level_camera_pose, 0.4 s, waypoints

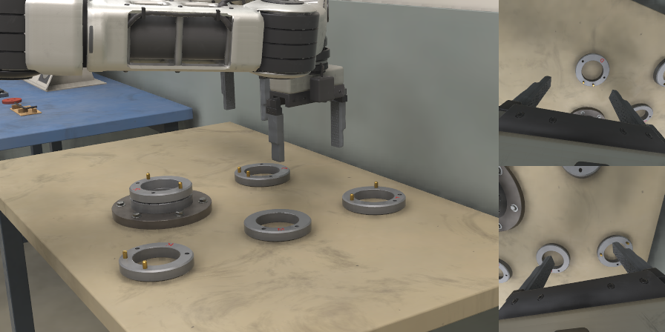R 78 318 1194, 0 100 0, 81 0 59, 110. L -16 293 1383, 0 100 0, 56 0 -83, 110. Base. Camera 420, -1 28 96, 100 4 0
R520579549500600500581500559110 L496573596500600500556500417110 B500500500

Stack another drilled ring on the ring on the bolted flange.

R542580548500600501544500590110 L500582590500600500553500415110
